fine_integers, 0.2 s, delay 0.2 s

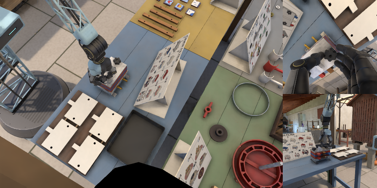R 686 181 142, 0 0 -100, -76 -65 0, 35, tips 0 -29 176, 30 26 178, 0 29 179, -30 26 178. Base. Camera 1105 -264 1222, -16 38 -91, 89 45 3
68561,18113,14179,-28543,13104,60,3481,0,-2943,17567,3034,2641,17785,0,2868,17851,-3034,2636,17784,0,0,0

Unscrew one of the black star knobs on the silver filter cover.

68470,18128,14085,-31406,1618,58,1722,0,-1253,16873,3034,1930,17469,0,1837,17438,-3034,1927,17469,5,0,-1
